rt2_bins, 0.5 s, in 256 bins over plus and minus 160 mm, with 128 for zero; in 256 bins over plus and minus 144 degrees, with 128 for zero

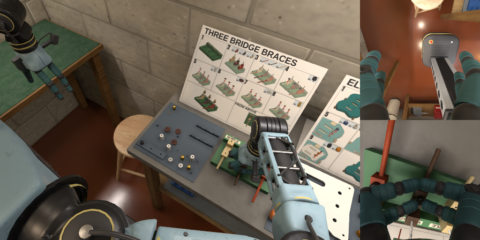R 460 -382 891, 0 0 -100, -34 94 0, 0, tips 19 -6 107, 19 6 107, -19 10 109, -19 -10 109. L 318 250 1047, 0 0 -100, 0 -100 0, 112, tips 19 66 131, 19 -66 131, -19 -66 131, -19 66 131. Base. Camera 93 -344 1553, 51 29 -81, 52 -86 2

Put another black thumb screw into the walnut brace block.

0 132 141 128 128 128 85 255 128 128 128 128 128 128 128 129 128 128 128 128 128 128 128 128 128 128 0 128 128 128 128 128 128 128 128 128 128 128 128 128 128 128
